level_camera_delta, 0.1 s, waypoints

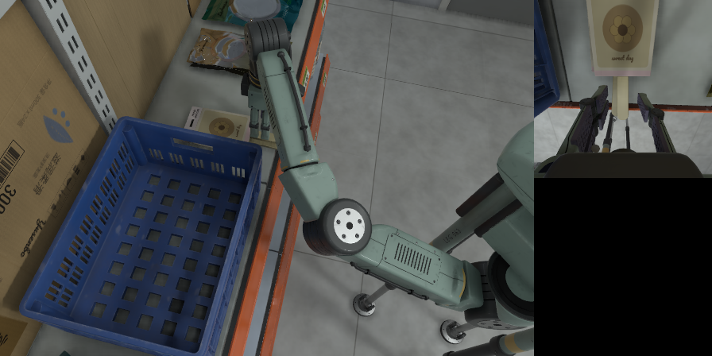R 18 748 573, 0 100 0, 20 0 98, 48. Camera 1766, 3 87 49, 100 -4 0

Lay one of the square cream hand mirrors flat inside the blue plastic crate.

R501518499500499500500
